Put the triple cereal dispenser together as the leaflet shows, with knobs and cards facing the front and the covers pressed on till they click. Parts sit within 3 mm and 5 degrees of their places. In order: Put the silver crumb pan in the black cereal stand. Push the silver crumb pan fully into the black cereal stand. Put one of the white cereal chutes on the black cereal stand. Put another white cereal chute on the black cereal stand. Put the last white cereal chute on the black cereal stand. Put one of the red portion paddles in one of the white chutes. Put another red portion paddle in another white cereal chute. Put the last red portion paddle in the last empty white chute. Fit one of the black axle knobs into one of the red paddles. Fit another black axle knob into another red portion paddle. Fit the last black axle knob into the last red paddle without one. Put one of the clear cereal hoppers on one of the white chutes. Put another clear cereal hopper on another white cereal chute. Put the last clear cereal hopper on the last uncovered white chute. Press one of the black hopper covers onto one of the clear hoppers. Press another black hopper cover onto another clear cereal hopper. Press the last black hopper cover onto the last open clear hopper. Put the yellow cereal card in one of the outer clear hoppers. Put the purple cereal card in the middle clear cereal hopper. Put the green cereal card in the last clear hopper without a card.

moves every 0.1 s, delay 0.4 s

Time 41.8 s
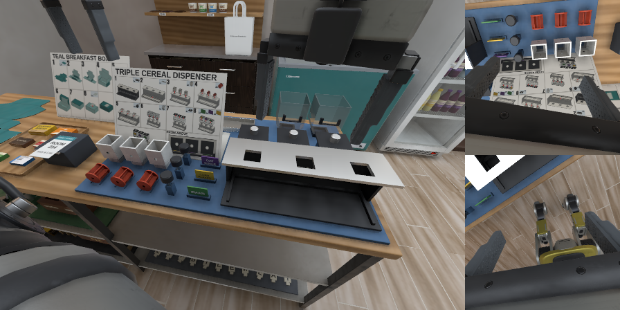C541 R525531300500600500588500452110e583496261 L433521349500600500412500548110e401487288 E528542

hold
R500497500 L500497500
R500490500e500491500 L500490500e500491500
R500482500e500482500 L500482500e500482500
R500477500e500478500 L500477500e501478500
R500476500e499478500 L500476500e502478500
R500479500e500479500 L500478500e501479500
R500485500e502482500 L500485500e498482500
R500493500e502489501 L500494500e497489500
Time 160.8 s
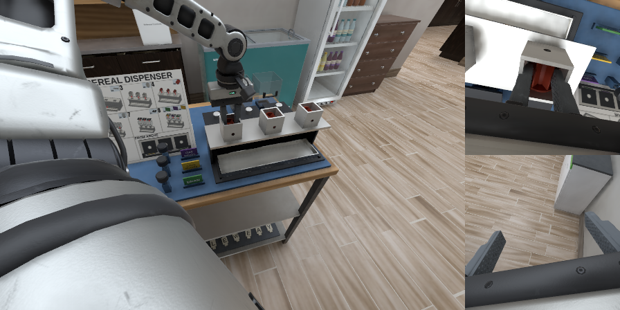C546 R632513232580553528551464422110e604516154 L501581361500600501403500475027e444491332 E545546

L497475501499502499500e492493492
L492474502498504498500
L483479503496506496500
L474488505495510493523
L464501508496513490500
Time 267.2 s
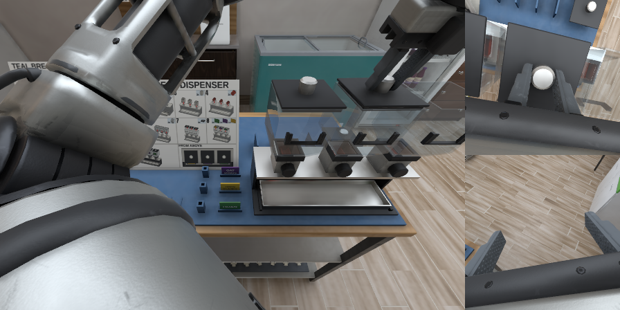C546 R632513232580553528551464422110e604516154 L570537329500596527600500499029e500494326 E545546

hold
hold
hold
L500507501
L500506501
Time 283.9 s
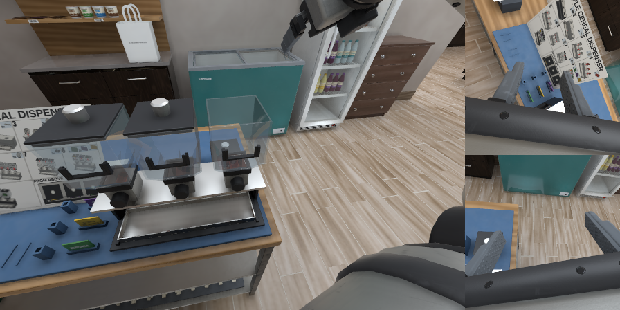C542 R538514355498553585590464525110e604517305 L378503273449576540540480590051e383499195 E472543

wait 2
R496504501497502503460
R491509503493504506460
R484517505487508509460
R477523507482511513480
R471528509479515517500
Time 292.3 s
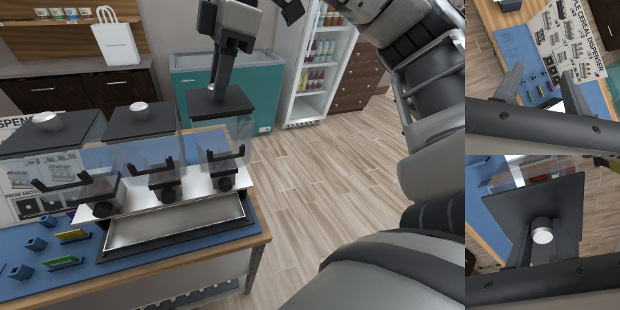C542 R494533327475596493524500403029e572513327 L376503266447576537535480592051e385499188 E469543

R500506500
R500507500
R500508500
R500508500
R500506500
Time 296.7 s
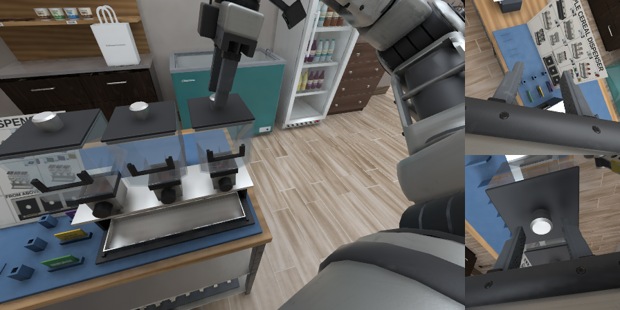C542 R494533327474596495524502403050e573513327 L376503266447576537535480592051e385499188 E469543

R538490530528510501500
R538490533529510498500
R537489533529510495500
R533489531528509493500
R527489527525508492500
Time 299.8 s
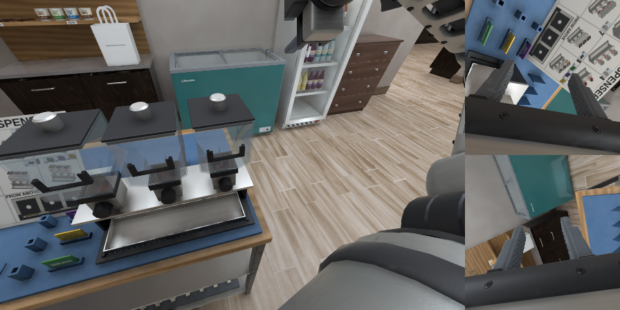C542 R531515357493553584506585447050e599519311 L386562288478586546441451564076e378517194 E469543

L509545513492467485500
L508540510492472489500e505509536
L506533508494479493500
L503524505497487496500
L501516502499495498500
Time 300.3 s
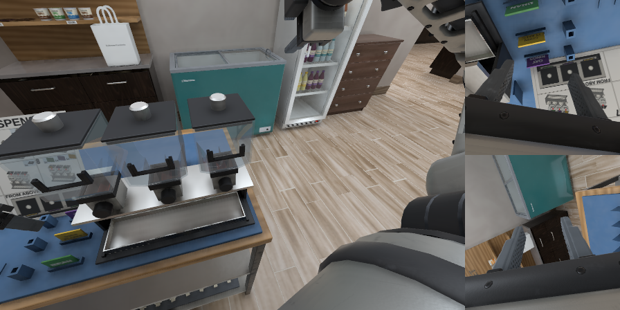C542 R531515357493553584506585447050e599519311 L391587295490595531403485516076e378520213 E469543

L500508501
L500502500500500500500
hold
hold
hold
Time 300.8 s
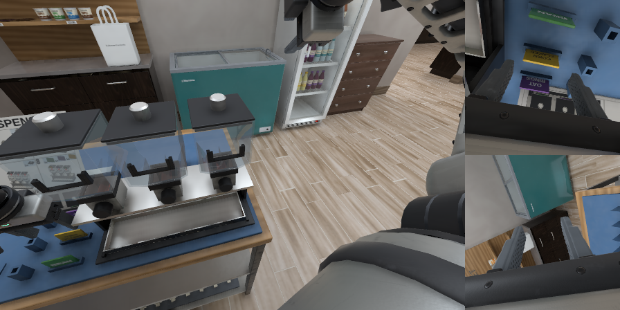C542 R531515357493553584506585447050e599519311 L394606300496598517403500476076e380525226 E469543

hold
L500502500
L500504500
L501508500501500500500
L501511500
L500514499
L500515500
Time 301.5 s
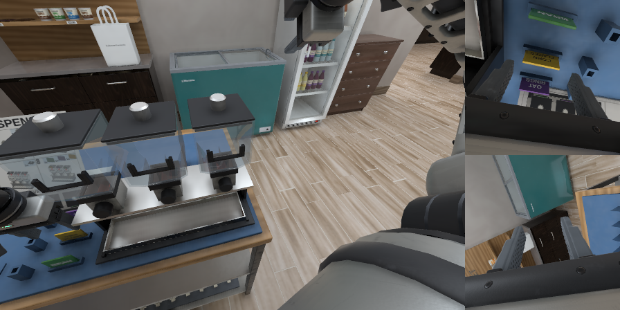C542 R531515357493553584506585447050e599519311 L394607300496598517403500476076e380526226 E469543

L500515500
L500513501
L500509500
L500505500
L500503500
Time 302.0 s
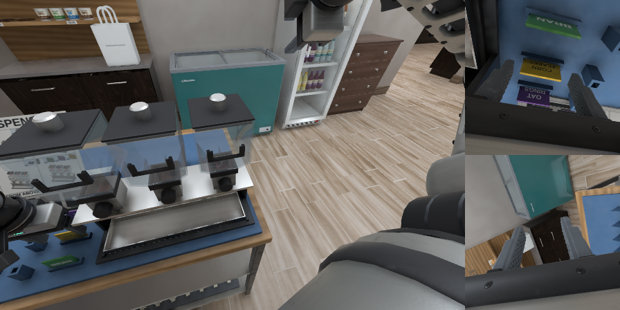C542 R531515357493553584506585447050e599519311 L395613300496598518403500476076e380529227 E469543

hold
hold
L500499500500500501473
hold
L500500500
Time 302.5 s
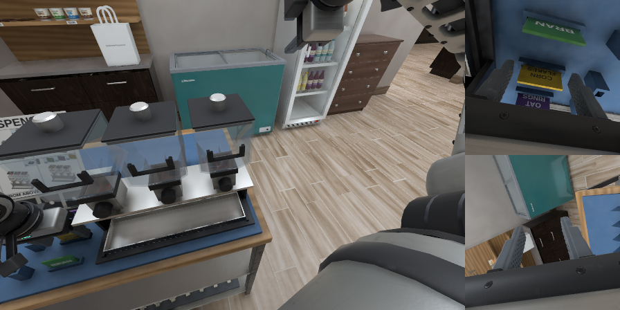C542 R531515357493553584506585447050e599519311 L395618300496598518403500476076e380531228 E469543

hold
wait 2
L500497500
L500492500
L500486499e499490496
L500480498501500500500e498486492
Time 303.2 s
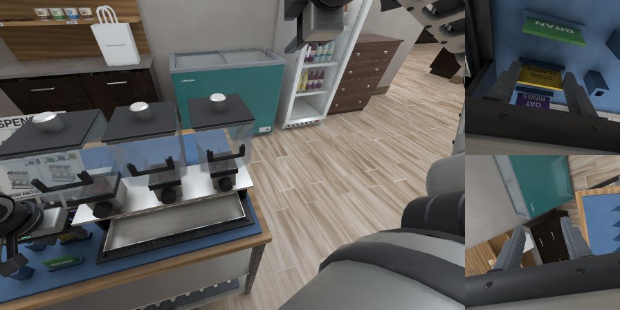C542 R531515357493553584506585447050e599519311 L394618300495598518403499476059e381531228 E469543

L500472495502499500500
L501466490503500500500
L501462485504500500500
L503459481505500501500
L505457480505500501500
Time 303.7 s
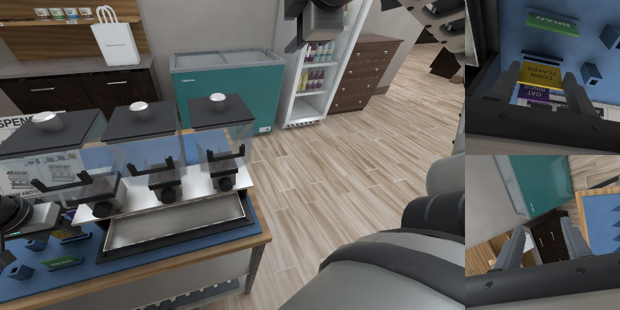C542 R531515357493553584506585447050e599519311 L395610299495598519403500476059e380527226 E469543

L507456479505500500500e500488467
L511456480504500500500
L515456481
L518457483501500500500
L522458485
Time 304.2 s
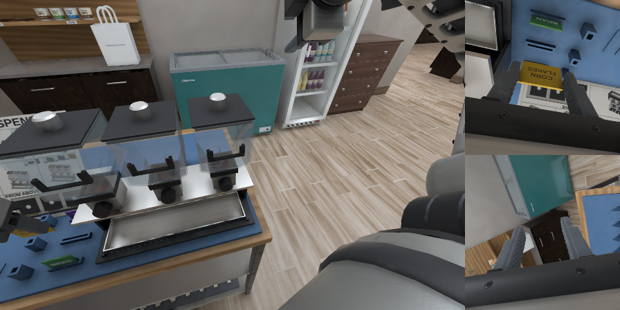C542 R531514357493553584506585447050e599519311 L396587290494596528403501476059e377520209 E469543

L526459488499500500500
L529461492498500500500e505478509
L533464498497500499500e508471518
L536467504495500499500
L537471511494500499500
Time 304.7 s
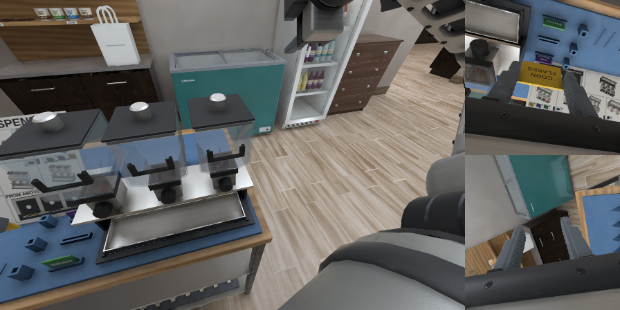C542 R531515357493553584506585447050e599519311 L404566281493594532403501476059e378515197 E469543

L535477518494500498500
L529484523494501498500
L522492526495501499500
L513499524497500499500
L506503519498500499500e509495519
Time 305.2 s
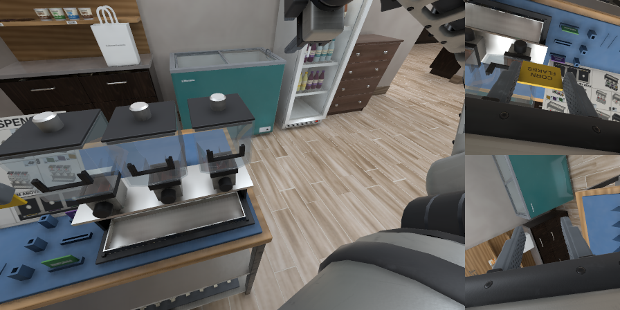C542 R531515357493553584506585447050e599519311 L425545282494597524403500476059e383500209 E469543

L501504513
L499504507
hold
hold
hold
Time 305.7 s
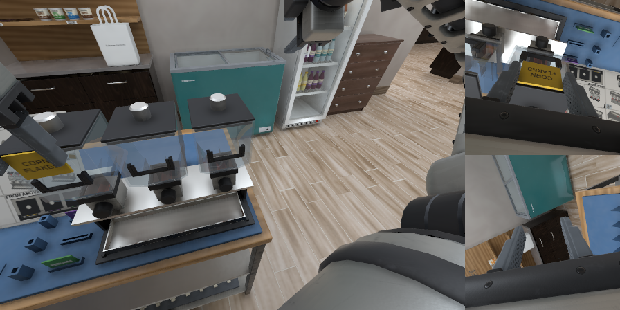C542 R531515357493553584506585447050e599519311 L433543293496599517403500476059e391493227 E469543

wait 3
L500500501500499501500
hold
L500501500500499501500
L500503500501499501500
L501504500501499501500
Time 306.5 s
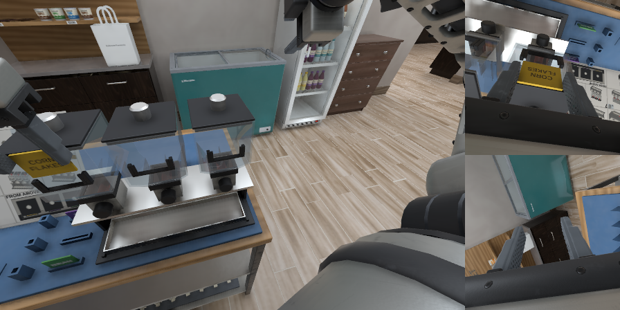C542 R531515357493553584506585447050e599519311 L433544295496598517403500476059e391493228 E469543

L501504500
L500504500
L500504500
hold
L500501500
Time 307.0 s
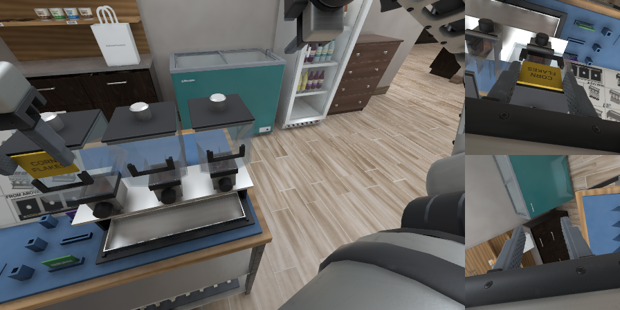C542 R531515357493553584506585447050e599519311 L433545295494598518403498474059e392493229 E469543

hold
hold
L500502500
L500504500
L500506500
L500507500
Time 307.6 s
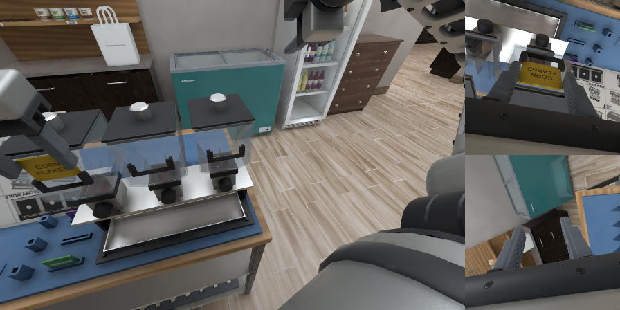C542 R531515357493553584506585447050e599519311 L433546295494598518403498474059e391494229 E469543

L500507500
L500506500
L500504500
L500502500
L500501500
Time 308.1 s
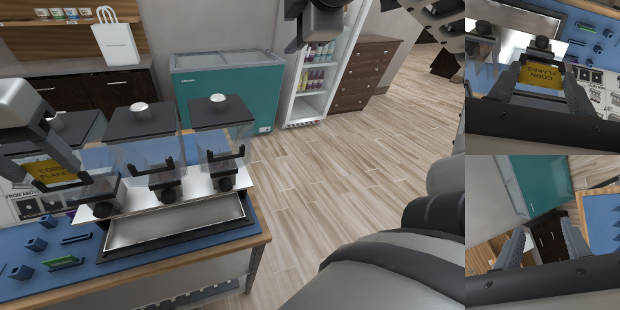C542 R531515357493553584506585447050e599519311 L433549295494598518403498474059e391494229 E469543

hold
hold
L500500500500500500515
hold
hold
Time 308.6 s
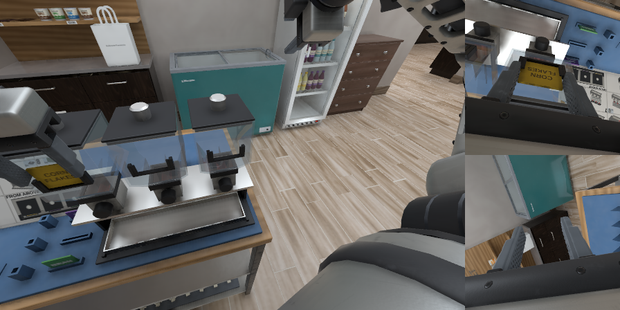C542 R531515357493553584506585447050e599519311 L433551295494598518403498474059e391495230 E469543

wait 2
L501499497
L501497492
L499495484
L495493478499500500500
L487492473498500499500
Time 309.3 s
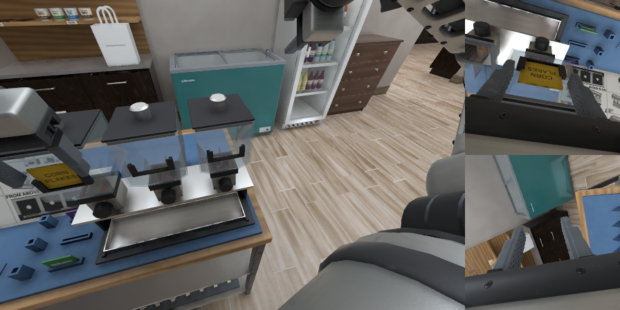C542 R531515357493553584506585447050e599519311 L433551295494598518403498474074e391495230 E469543

L477492472497500498505e489506467
L466494477496500498500
L459498485495500499497
L456503497495500499500
L455508508496500499500
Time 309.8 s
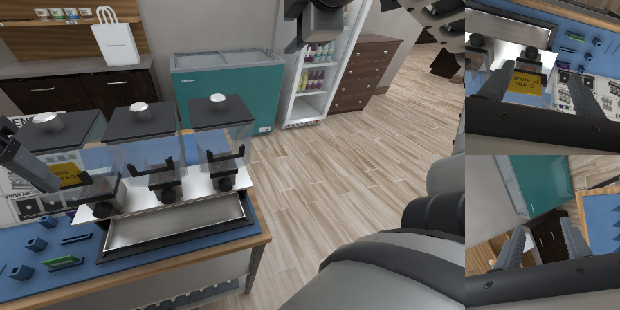C542 R531515357493553584506585447050e599519311 L429547284495599516403499474074e387496221 E469543

L458514517497500499500
L462519523498501499500e499507513
L467525528498501500500
L473529530499500500500
L479534531499500500500
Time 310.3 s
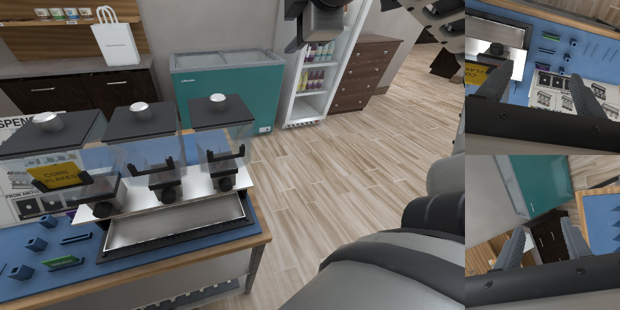C542 R531515357493553584506585447050e599519311 L406548281498600508403500475077e382503210 E469543

L484538531
L489540530e504513528
L493542529e505515526
L498545526502500501500e505519526
L502547524e506520524
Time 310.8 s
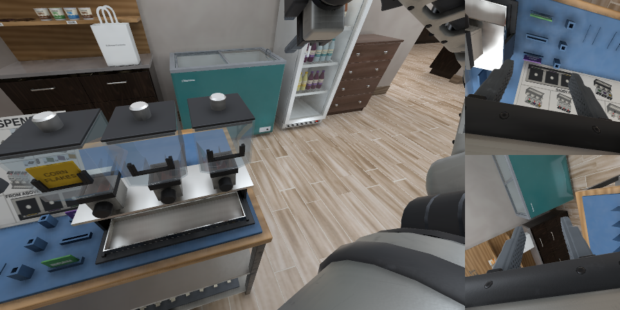C542 R531514357493553584506585447050e599519311 L391564297500600505403501475077e382509221 E469543

L504546521502501501500e507519522
L506544518503501501500
L506539514
L505532509
L503521505501500501500
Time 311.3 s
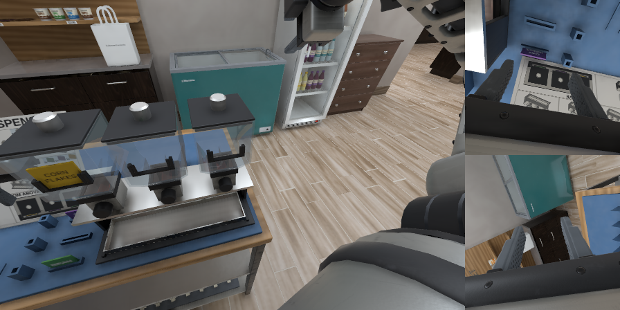C542 R531515357493553584506585447050e599519311 L388589310499600506403500476077e385518235 E469543

L502512502
L500505500
L500502500
hold
hold
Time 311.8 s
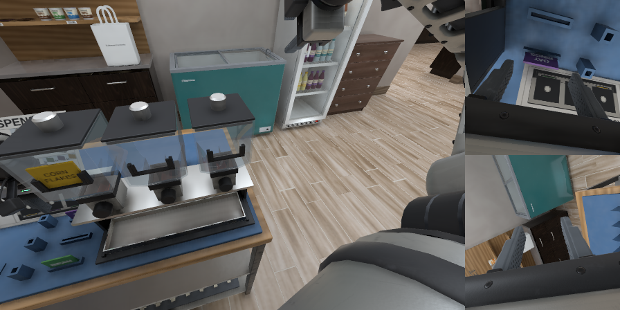C542 R531515357493553584506585447050e599519311 L391605316498600508403500476077e388528243 E469543

hold
L500501500
L500504500501500500500
L500508500
L500511499501499500500
L500513500
L500516500
